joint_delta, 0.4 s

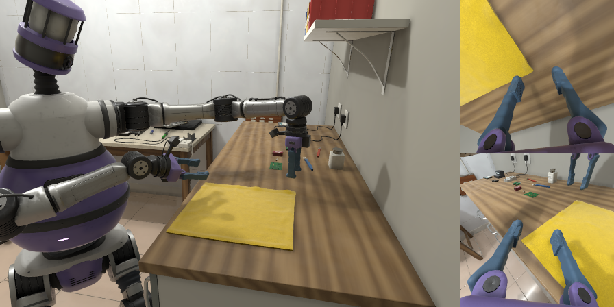R joints 64 -16 -81 82 -120 28 22, 318 368 986, -4 96 -28, 94 -5 -33, 52. L joints 94 75 -84 66 86 -98 -158, 471 641 976, 3 1 -100, -50 86 0, 52. Torso joints 188. Camera 1106 -38 1340, -79 53 -32, 55 83 1

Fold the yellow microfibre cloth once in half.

R575531532541439714656506 L519427477564469560649506
